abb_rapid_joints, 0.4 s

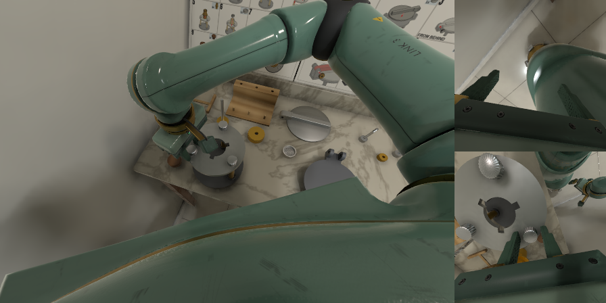R joints 92 9 -95 111 117 -106 -88, 341 21 960, 1 -2 -100, -70 71 -2, 38. L joints -14 14 -27 63 15 -45 39, 118 235 468, 0 0 -100, 0 -100 0, 110. Torso joints 336. Base. Head -15 64. Camera 127 -16 1351, 42 -11 -90, -26 -97 0
T_ROB_R: MoveAbsJ [92.4,9.0,-94.7,111.5,117.5,-106.4,-88.2], vmax, fine, tool0;
T_ROB_R: g_MoveTo 38.3;
T_ROB_L: MoveAbsJ [-13.8,14.1,-27.2,63.2,15.4,-44.7,39.0], vmax, fine, tool0;
T_ROB_L: g_MoveTo 110.0;
Set_torso [335.9];
Set_base [0.0,0.0,0.0];
Set_head [-14.9,63.9];

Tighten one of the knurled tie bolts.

T_ROB_R: MoveAbsJ [92.5,9.0,-94.7,111.5,117.5,-106.4,-88.1], vmax, fine, tool0;
T_ROB_R: g_MoveTo 0.3;
Set_base [0.2,-0.1,0.0];
Set_head [-14.9,63.8];
